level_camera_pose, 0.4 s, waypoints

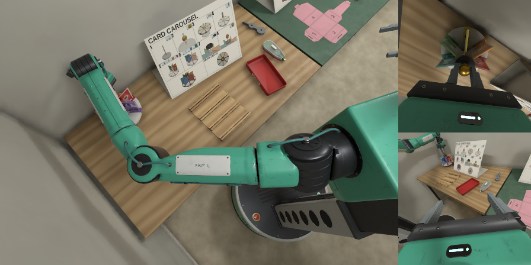R 710 730 613, -94 35 5, 7 5 100, 110. L -352 839 429, 1 100 0, 45 0 89, 27. Base. Camera 1767, 0 95 32, 100 0 0
R678683403406535505507505600110 L412710357501600500545500589027 B500500500

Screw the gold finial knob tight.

R677683403 L412710357501600500480500598042
